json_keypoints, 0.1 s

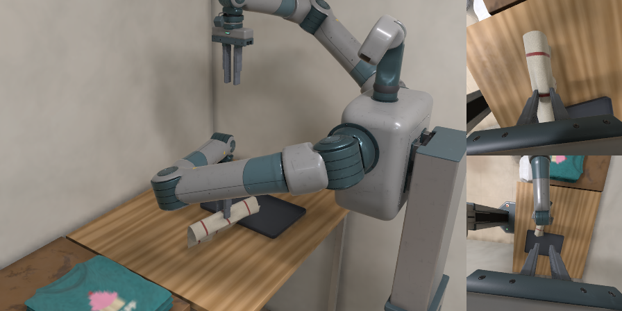R 556 -24 583, 0 0 -100, 100 -4 0, 26. L 539 56 131, -1 0 -100, 98 -21 -1, 29. Base. Camera -277 1184 985, 51 -75 -42, -82 -57 0
{"right": {"points": [555.3, -23.9, 703.4, 533.1, -22.8, 583.3, 578.8, -24.6, 583.5]}, "left": {"points": [539.3, 55.5, 250.9, 562.3, 50.5, 130.7, 514.8, 60.9, 131.0]}, "base": [0.0, 0.0, 0.000]}

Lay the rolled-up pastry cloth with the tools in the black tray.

{"right": {"points": [555.3, -24.1, 703.4, 533.1, -22.9, 583.3, 578.7, -24.7, 583.5]}, "left": {"points": [547.0, 19.4, 257.2, 567.0, 7.5, 137.3, 526.7, 30.3, 137.2]}, "base": [0.2, 0.0, 0.000]}
